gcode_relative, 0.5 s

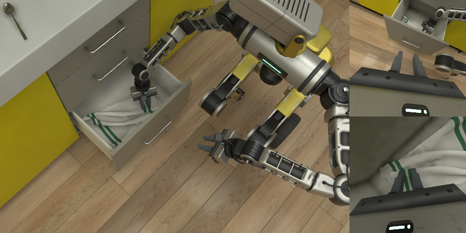R 333 -368 229, 16 30 -94, 88 -47 1, 21. L 398 -12 560, 14 -70 -70, -98 -20 0, 28. Camera 829 137 1765, -33 -22 -92, -68 73 6

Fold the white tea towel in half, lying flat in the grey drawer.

T1 G91 G1 X-24.5 Y21.8 Z-33.6 A-1.0 B1.0 C-0.6 S21.1
